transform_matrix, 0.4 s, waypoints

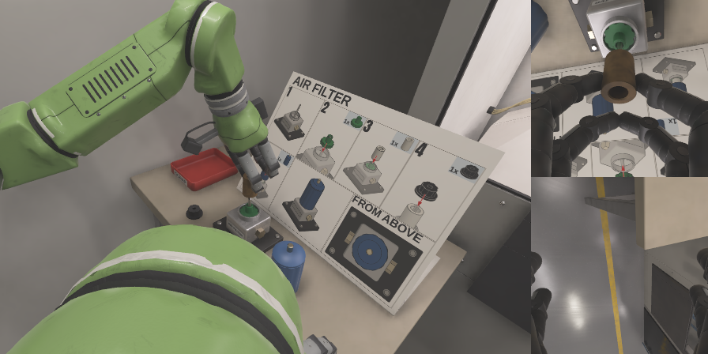R 442 -117 997, 34 8 -94, 92 21 34, 126, tips 18 -74 147, 18 74 147, -18 74 147, -18 -74 147. L 566 217 1026, 38 2 -92, -4 100 0, 21, tips 19 18 146, 18 -20 146, -18 -6 142, -18 6 142. Base. Camera 360 -178 1338, 40 71 -58, 90 -43 8
right matrix: -0.222 0.916 0.335 0.442 0.975 0.208 0.076 -0.117 -0.001 0.344 -0.939 0.997; gripper: 0.126; thumb: 0.018 -0.074 0.147; index: 0.018 0.074 0.147; middle: -0.018 0.074 0.147; ring: -0.018 -0.074 0.147
left matrix: -0.923 -0.042 0.382 0.566 -0.039 0.999 0.017 0.217 -0.383 0.001 -0.924 1.026; gripper: 0.021; thumb: 0.019 0.018 0.146; index: 0.018 -0.020 0.146; middle: -0.018 -0.006 0.142; ring: -0.018 0.006 0.142
base: 0.000 0.000 0.000

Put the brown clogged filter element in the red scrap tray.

left matrix: -0.922 -0.105 0.373 0.564 -0.095 0.994 0.044 0.250 -0.375 0.005 -0.927 1.047; gripper: 0.007; thumb: 0.019 0.004 0.141; index: 0.018 0.000 0.139; middle: -0.018 0.000 0.139; ring: -0.018 0.000 0.139
